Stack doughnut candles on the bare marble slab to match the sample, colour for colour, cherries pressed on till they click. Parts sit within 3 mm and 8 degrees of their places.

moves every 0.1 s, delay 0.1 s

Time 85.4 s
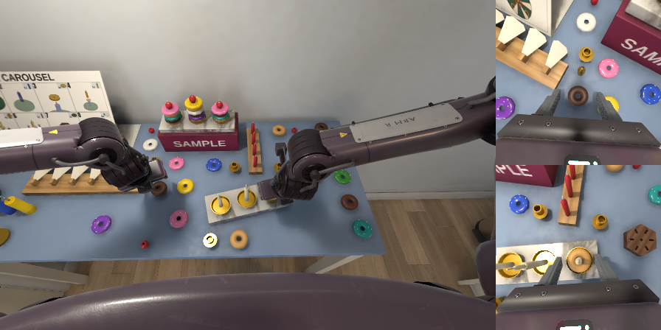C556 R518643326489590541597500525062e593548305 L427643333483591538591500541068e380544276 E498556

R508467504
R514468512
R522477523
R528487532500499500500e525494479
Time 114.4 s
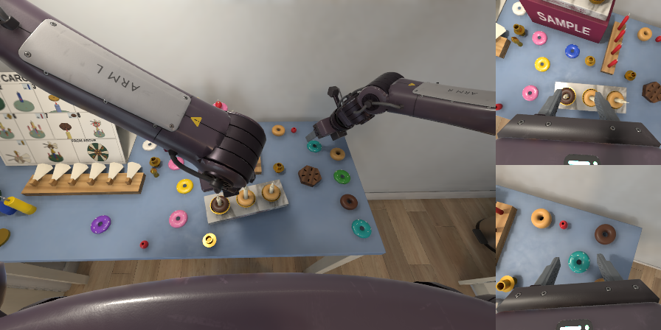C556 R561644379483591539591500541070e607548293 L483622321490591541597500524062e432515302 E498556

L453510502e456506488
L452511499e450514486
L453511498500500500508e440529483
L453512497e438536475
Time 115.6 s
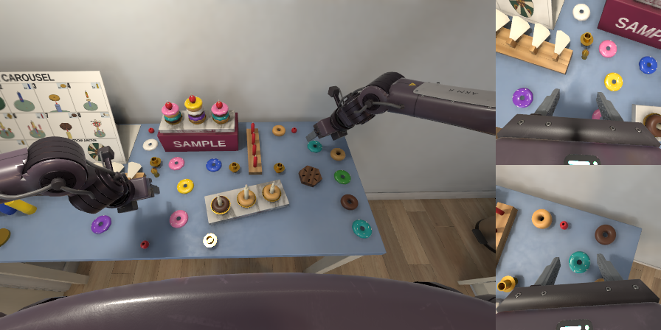C556 R562644379483591539591500540070e608548293 L423638318490591541597500525070e370549253 E498556

L458506482
L459507482
L462507484
L468507486
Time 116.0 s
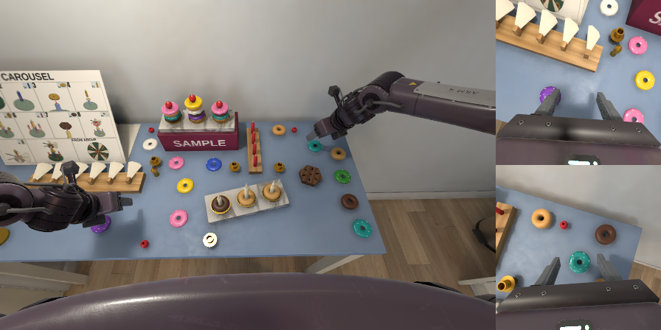C556 R562643379483591539591500540070e608548293 L404641311490591541597500525070e369555224 E498556

L474506489
L480504492
L486503494
L491502496
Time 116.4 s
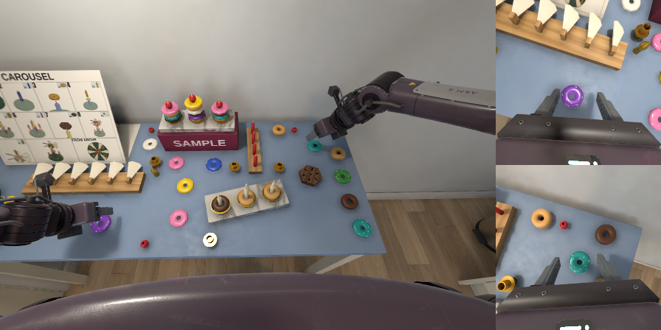C556 R562644379483591539591500540070e608548294 L392644306490591541597500524070e372556212 E498556

L495501498
hold
hold
hold
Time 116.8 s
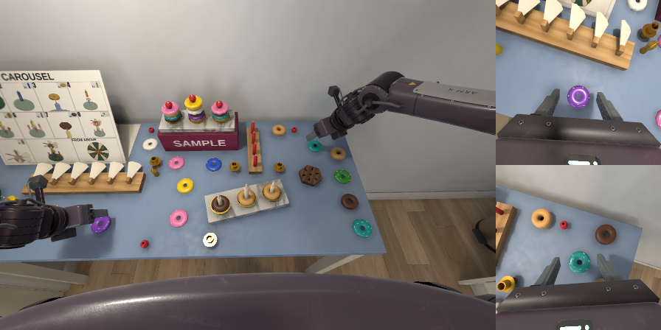C556 R562644379483591539591500540070e608548294 L389645306490591541597500524070e373555210 E498556

hold
hold
L502499499
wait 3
L501500499
L501502499
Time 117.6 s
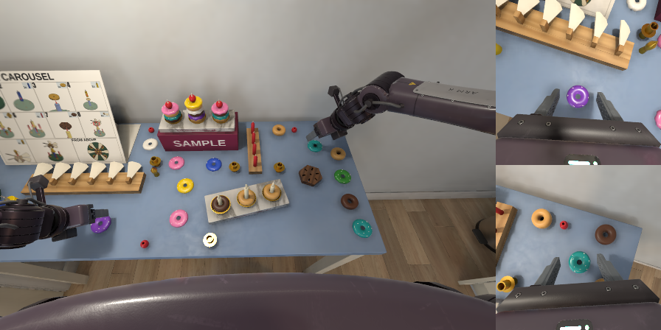C556 R562644379483591539591500540070e608548294 L390645306490591541597500524070e373555210 E498556

L501504499
L501504499501500500500
L501504499
L501504499
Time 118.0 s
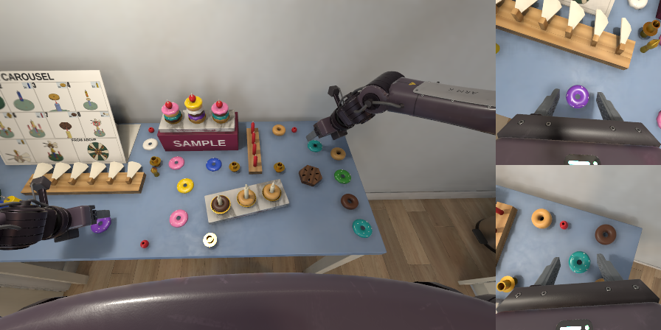C556 R562644379483591539591500540070e608548293 L390647306490591541597500525070e373555211 E498556

L502505500
L501505500
L500504499
L500504499
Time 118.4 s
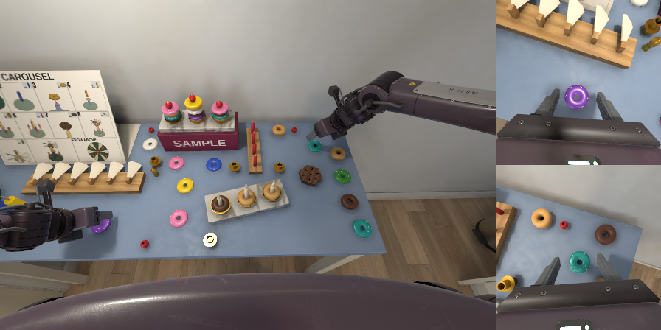C556 R562644379483591539591500540070e608548294 L390649306490590541597500524070e372555212 E498556

L500505499
L501505499e497495509
L501504499
L501504499
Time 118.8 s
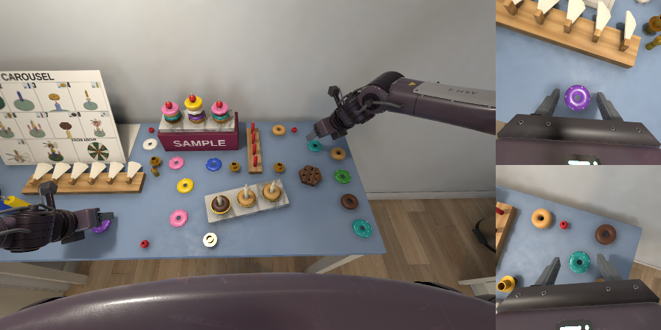C556 R562644379483591539591500540070e608548294 L390652306490590541597500525070e371554214 E498556

L500505499
L500504499
L500504499e497496509
L500504499e498495510
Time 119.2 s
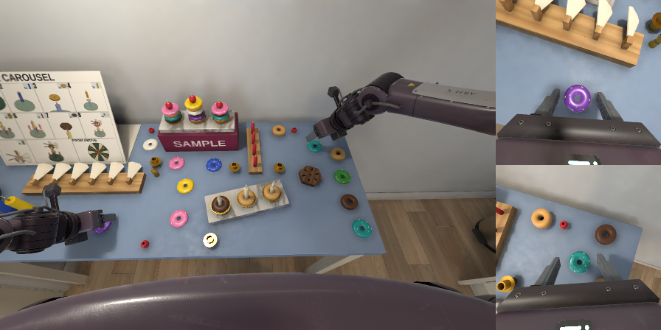C556 R562644379483591539591500540070e608548294 L390654306490590541597500524070e371554215 E498556

L501504498e498497507
L500503499
L500503498
L501501499
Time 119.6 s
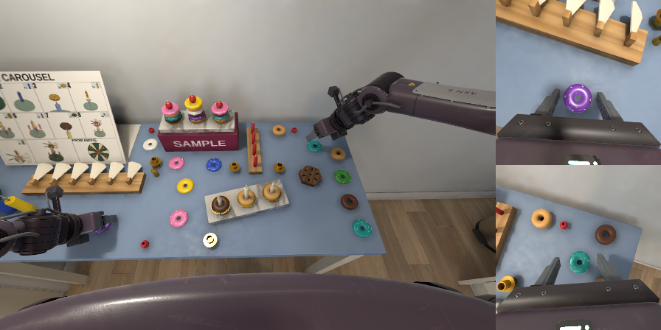C556 R562644379483591539591500540070e608548294 L390656306490590541597500524070e370552218 E498556

L501501499
L500499499
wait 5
L501499500500500500497
hold
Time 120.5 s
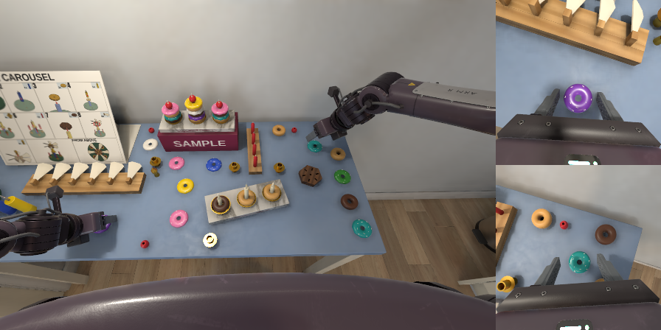C556 R562644379483591539591500540070e608548294 L390656306490590541597500524070e370552218 E498556

hold
L500500499500499500497
hold
L501499498500500500497
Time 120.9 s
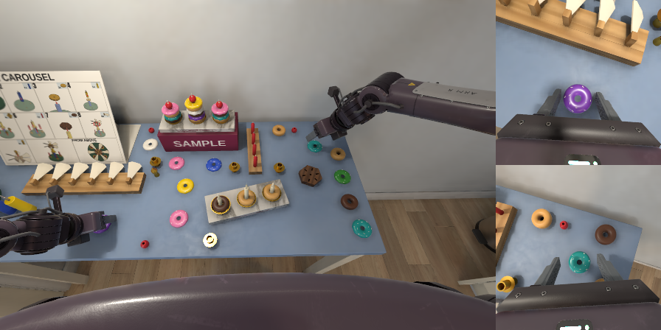C556 R562644379483591539591500540070e608548294 L390656306490590541597500525065e370552218 E498556

hold
L500499499500500500497
hold
L501500500500500500497
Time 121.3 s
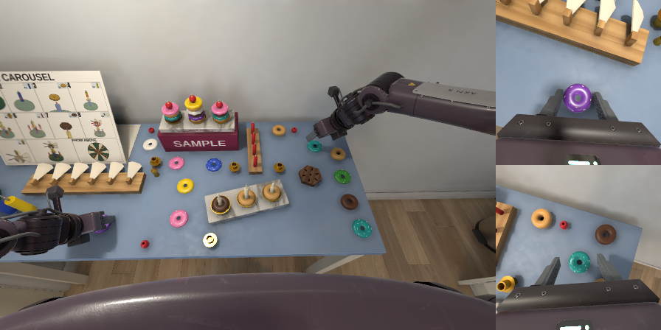C556 R562644379483591539591500540070e608548294 L390656306490591541597500525059e370552218 E498556

hold
L500499499501500500497
hold
hold
